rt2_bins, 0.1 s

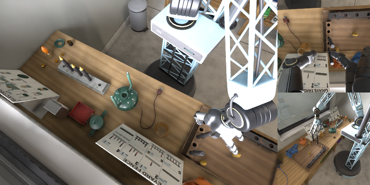R 437 437 302, 0 -1 -100, -11 99 -1, 46, tips 0 -36 176, 30 123 159, 0 34 178, -30 125 157. Base. Camera 681 312 974, -22 -28 -93, -68 73 -6

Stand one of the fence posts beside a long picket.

0 126 136 120 128 128 133 178 128 128 128 128 128 128 128 128 128 128 128 128 128 128 128
